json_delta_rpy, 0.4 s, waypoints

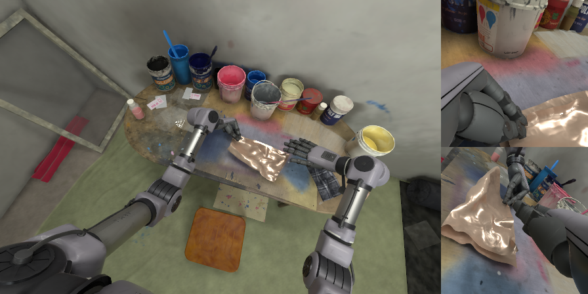R 570 -174 572, 6 21 -98, 27 94 22, 29, tips 56 104 75, 30 143 97, 5 153 102, -20 144 98, -44 122 85. L 601 115 525, -22 -68 -69, -97 11 20, 0, tips 14 -41 125, 21 -51 126, 5 -46 124, -12 -43 56, -28 -40 51. Base. Camera 216 25 1248, 39 18 -91, 42 -91 0

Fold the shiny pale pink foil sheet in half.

{"right": {"position": {"x": 31.6, "y": 81.6, "z": -33.4}, "rotation": {"roll": -2.9, "pitch": 0.5, "yaw": 0.8}, "thumb": {"thumb_x": 0.1, "thumb_y": 0.3, "thumb_z": 0.1}, "index": {"index_x": -0.1, "index_y": -0.2, "index_z": 0.3}, "middle": {"middle_x": 0.0, "middle_y": -0.8, "middle_z": 0.2}, "ring": {"ring_x": -0.4, "ring_y": 0.2, "ring_z": -0.2}, "little": {"little_x": -0.1, "little_y": -0.1, "little_z": -0.4}}, "left": {"position": {"x": -2.4, "y": 0.1, "z": -3.5}, "rotation": {"roll": -0.1, "pitch": 0.4, "yaw": 0.0}, "thumb": {"thumb_x": 3.1, "thumb_y": -24.1, "thumb_z": -9.8}, "index": {"index_x": -1.0, "index_y": 13.5, "index_z": -5.0}, "middle": {"middle_x": 0.0, "middle_y": 7.5, "middle_z": -4.3}, "ring": {"ring_x": 0.2, "ring_y": -0.1, "ring_z": 0.0}, "little": {"little_x": 0.2, "little_y": -0.1, "little_z": -0.1}}, "base": {"forward": 0.0, "left": -0.1, "turn_left": 0.0}}
